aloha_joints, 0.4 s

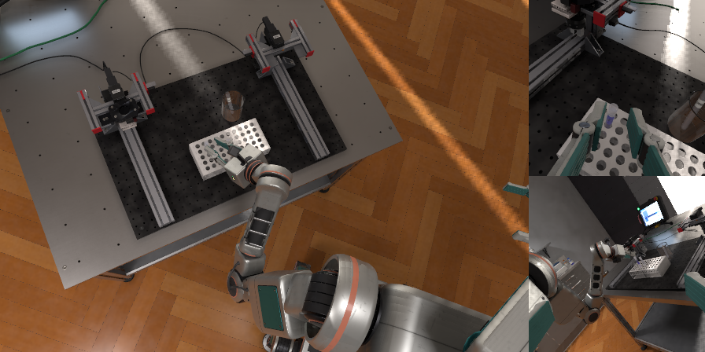R joints 27 27 -5 120 -95 94 -44, 427 -106 351, -7 99 -7, 92 4 -39, 144. L joints -6 22 32 138 126 126 -9, 369 668 151, 34 72 -61, 91 -42 0, 28. Torso joints 304. Camera -19 539 1300, 30 -3 -95, 33 -93 13
[-0.103, 0.390, 0.566, 2.400, 2.198, 2.203, -0.150, 0.19, 0.474, 0.476, -0.079, 2.099, -1.663, 1.645, -0.761, 1.00, 0.304]

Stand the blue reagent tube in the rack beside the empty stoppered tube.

[-0.111, 0.390, 0.569, 2.402, 2.192, 2.208, -0.150, 0.19, 0.474, 0.476, -0.079, 2.099, -1.663, 1.644, -0.759, 1.00, 0.304]
